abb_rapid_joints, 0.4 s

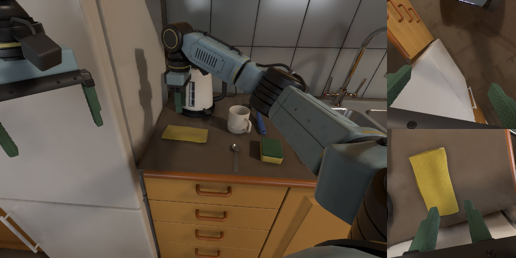R joints 80 45 -60 66 74 -108 -21, 547 -389 151, 0 0 -100, -61 79 0, 36. L joints 98 -1 -66 76 92 -115 79, 419 -52 272, 0 0 -100, 0 100 0, 110. Torso joints 280. Camera 88 -57 450, 63 -53 -57, -64 -76 0
T_ROB_R: MoveAbsJ [80.4,44.6,-59.6,66.4,73.6,-108.4,-20.6], vmax, fine, tool0;
T_ROB_R: g_MoveTo 35.6;
T_ROB_L: MoveAbsJ [97.5,-1.0,-65.7,75.8,91.8,-115.2,79.0], vmax, fine, tool0;
T_ROB_L: g_MoveTo 110.0;
Set_torso [280.1];

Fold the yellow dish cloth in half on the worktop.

Stop;
